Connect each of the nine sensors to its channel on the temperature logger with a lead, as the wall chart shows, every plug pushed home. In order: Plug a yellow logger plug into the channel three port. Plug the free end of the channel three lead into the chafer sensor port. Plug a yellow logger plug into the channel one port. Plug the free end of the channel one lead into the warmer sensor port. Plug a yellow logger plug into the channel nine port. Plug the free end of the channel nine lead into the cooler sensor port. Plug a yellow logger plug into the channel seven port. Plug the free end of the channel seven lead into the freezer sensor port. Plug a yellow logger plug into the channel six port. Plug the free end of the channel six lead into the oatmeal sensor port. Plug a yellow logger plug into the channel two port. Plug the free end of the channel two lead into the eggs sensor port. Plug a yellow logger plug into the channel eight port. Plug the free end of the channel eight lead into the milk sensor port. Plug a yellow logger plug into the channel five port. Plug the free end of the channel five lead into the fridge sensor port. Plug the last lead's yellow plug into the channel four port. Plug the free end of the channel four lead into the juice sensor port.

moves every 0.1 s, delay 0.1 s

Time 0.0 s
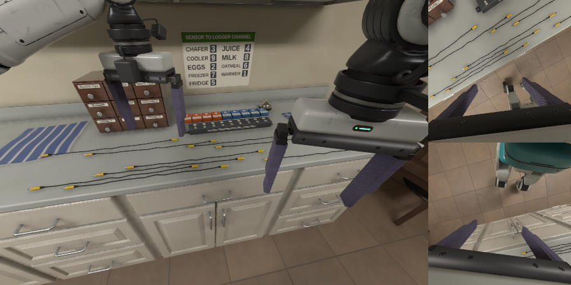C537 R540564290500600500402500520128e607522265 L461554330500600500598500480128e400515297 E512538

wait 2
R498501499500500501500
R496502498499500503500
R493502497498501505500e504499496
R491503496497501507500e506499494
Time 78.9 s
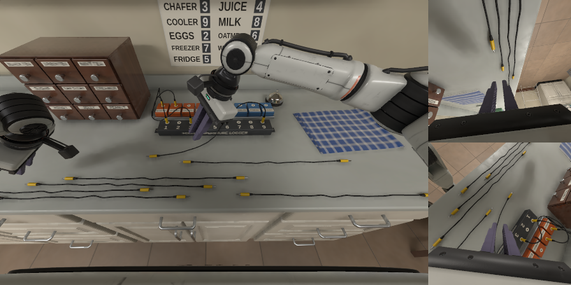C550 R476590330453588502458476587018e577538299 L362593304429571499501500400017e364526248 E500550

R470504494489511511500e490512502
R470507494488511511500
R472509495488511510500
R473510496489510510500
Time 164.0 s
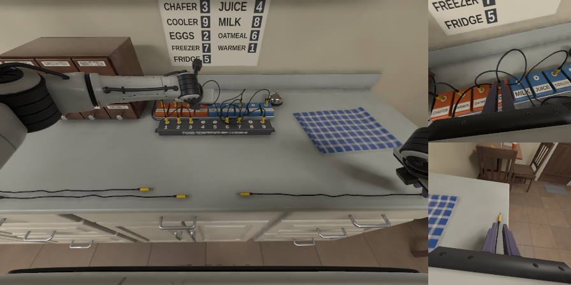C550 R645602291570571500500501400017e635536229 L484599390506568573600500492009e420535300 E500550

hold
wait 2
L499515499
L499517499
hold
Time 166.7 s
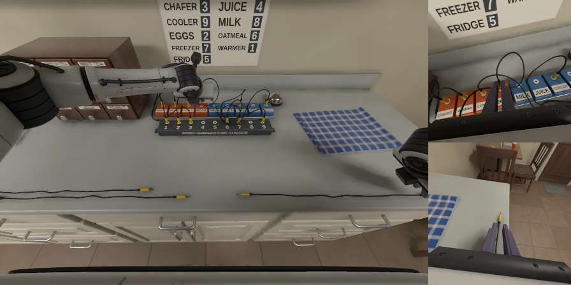C550 R645602291570571500500500400017e635536229 L483596390506570571600500492009e419533299 E500550

L500500498
L500500499
hold
hold
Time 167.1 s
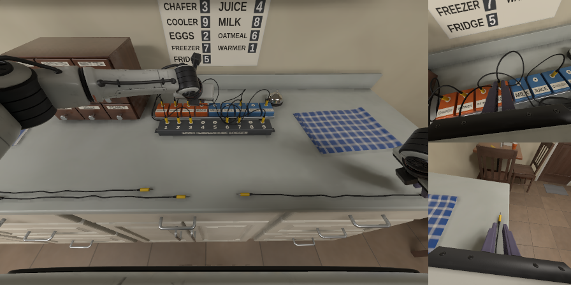C550 R645602291570571500500500400017e635536229 L483596389506570571600500492009e419532299 E500550

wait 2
L500499505
L501497509
L501499509
L501502506
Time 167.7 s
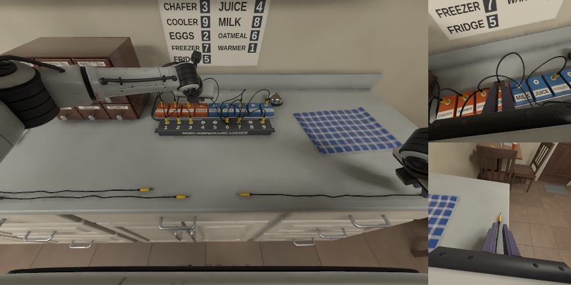C550 R645602291570571500500500400017e635536229 L483595392506570571600500492009e421533300 E500550

L501503501
L500502496
L499501491
L499500488
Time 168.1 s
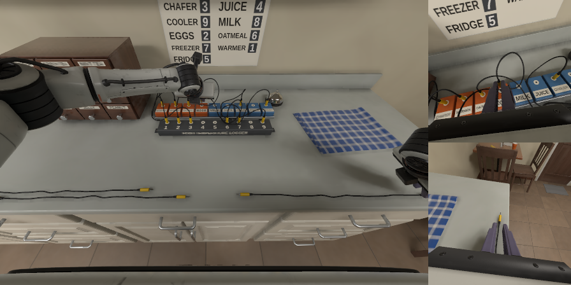C550 R645602291570571500500500400017e635536229 L483596390506570571600500492009e420533300 E500550

L500500486
L500500485
L499500483e493494498
L500500481
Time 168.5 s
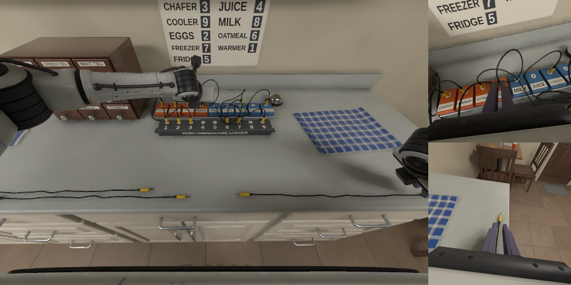C550 R645602291570571500500500400017e635536229 L483596382506570571600500492009e416531299 E500550

L500500482
L500500488
L500500500
L500499511
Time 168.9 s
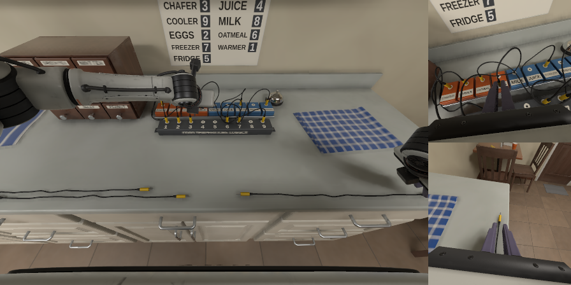C550 R645601291570571500500501400017e635536229 L483595379506570571600500492009e414531298 E500550

L501499518
L500500520
L500500517
L500499513
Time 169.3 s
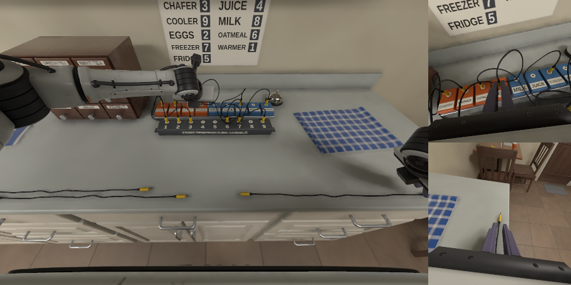C550 R645601291570571500500500400017e635536229 L483595388506570571600500492009e418532299 E500550

L501499507
L500500503
hold
hold
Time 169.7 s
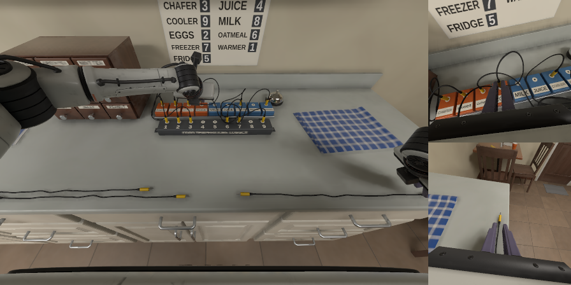C550 R645602291570571500500500400017e635536229 L484595389506570571600500492009e419532299 E500550

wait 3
L500499503
L501498505
L501499506
L500501506
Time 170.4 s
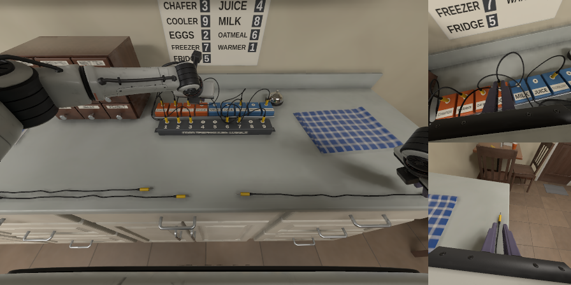C550 R645602291570571500500500400017e635536229 L484595391506570571600500492009e420532300 E500550

L500503505
L500504502
hold
L500501499
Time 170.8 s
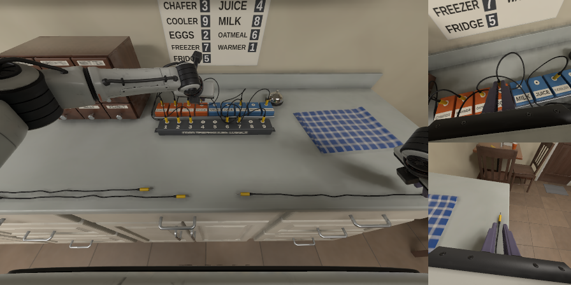C550 R645602291570571500500500400017e635536229 L484596392506570571600500492009e421533300 E500550

Le501495500
hold
L500500500
hold
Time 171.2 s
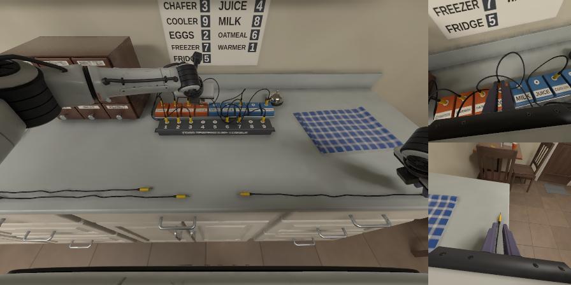C550 R645602291570571500500500400017e635536229 L484596392506570571600500492009e421532300 E500550

L500500499
L500500496
L500499493
L500499490
L500500489
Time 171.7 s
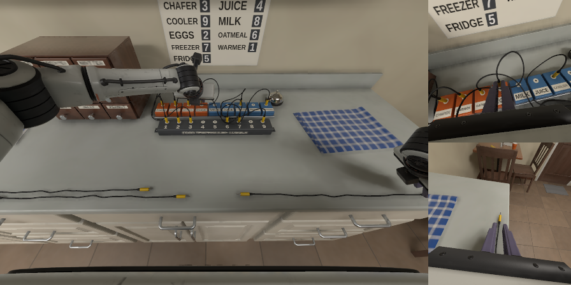C550 R645602291570571500500500400017e635536229 L484596389506570571600500492009e419532299 E500550

L499500489
L499500489
L500500491
L501500493
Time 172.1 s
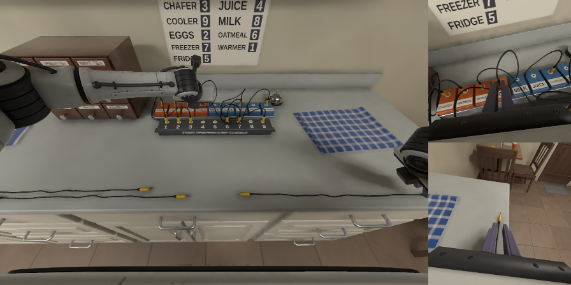C550 R645602291570571500500500400017e635536229 L484596384506570571600500492009e417532299 E500550

L501499498
L500498503
L500498508
L501498512
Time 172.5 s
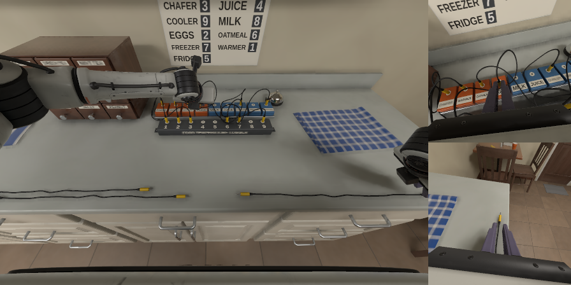C550 R645602291570571500500500400017e635536229 L484595385506570571600500492009e417532299 E500550

L501499512
L501500509
L500500505
hold
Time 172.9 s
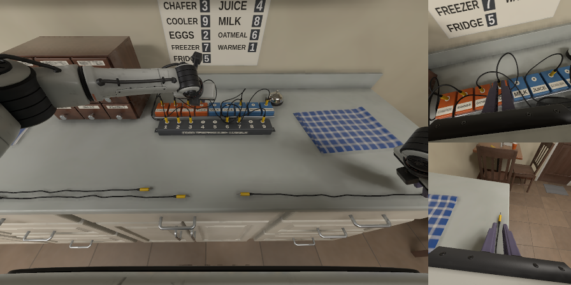C550 R645602291570571500500500400017e635536229 L484595389506570571600500492009e420532299 E500550

hold
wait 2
L499501500
L498502499
L499503499
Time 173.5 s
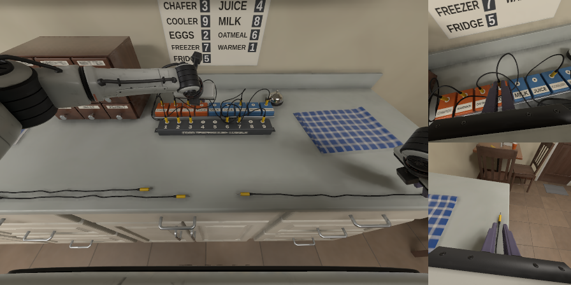C550 R645602291570571500500500400017e635536229 L484595389506570571600500492009e419532299 E500550

L500504500
L500505501
L500505500
L500503500
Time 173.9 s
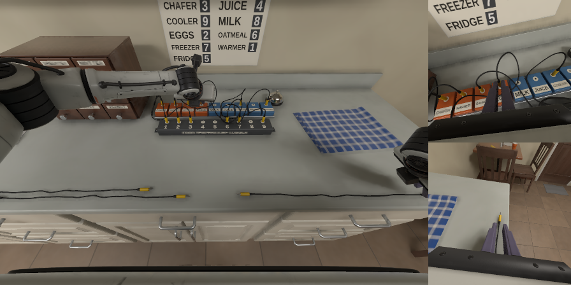C550 R645602291570571500500500400017e635536229 L484597389506570571600500492009e419533299 E500550

hold
hold
L500506499
L500510498
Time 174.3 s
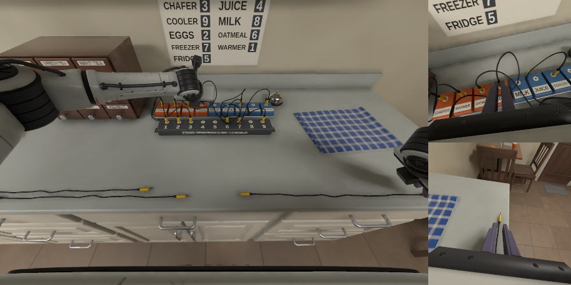C550 R645602291570571500500501400017e635536229 L484598389506569572600500492009e419534300 E500550

L500513498e503502501
L500513498
L500513498
hold
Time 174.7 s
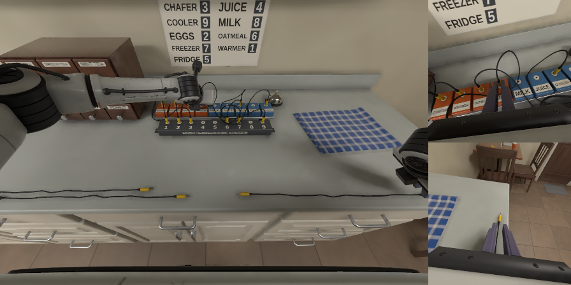C550 R645602291570571500500501400017e635536229 L484601389506568573600500492009e420535300 E500550

hold
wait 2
L499504498498500500514
L499501498498500500508
hold
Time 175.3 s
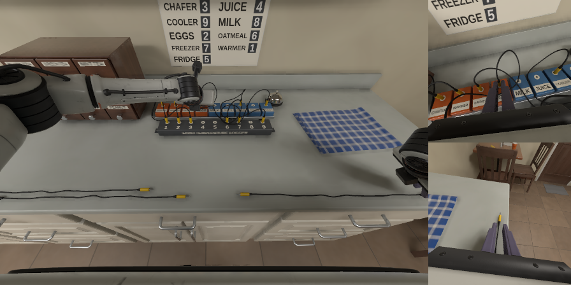C550 R645602291570571500500500400017e635536229 L483600389506569572600500492009e419535299 E500550

L499499497
L499494492
L499486488
L499481480
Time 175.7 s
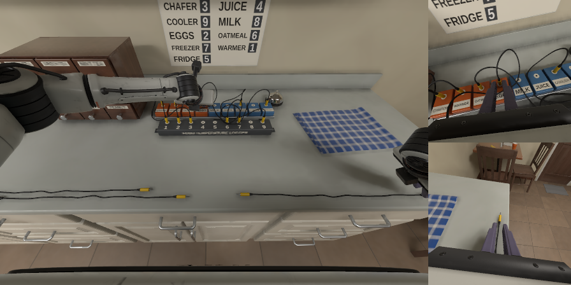C550 R645602291570571500500500400017e635536229 L483599387506570572600500492017e417533299 E500550

L498476473
L497469468499500501500e484477493
L496465464498501502500
L493465462495504505500
